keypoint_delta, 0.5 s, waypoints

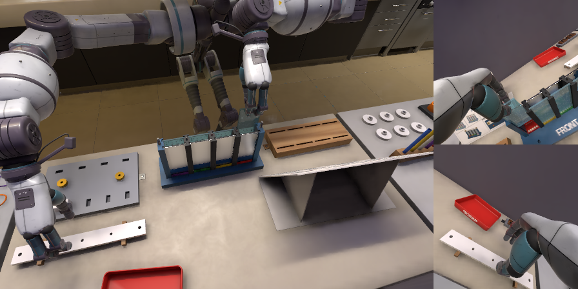R -369 569 181, 1 100 -3, 23 -3 -97, 59, tips 22 19 153, 30 98 155, 5 98 154. L 107 426 484, 4 99 -11, -20 12 97, 0, tips 22 -48 153, 29 -68 154, 6 -68 154. Camera 669, 2 78 63, 100 -2 0

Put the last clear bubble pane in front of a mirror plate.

R501499500498501505500501496t500500500 L495546523512494456511486457t502487495i500508497m500505498
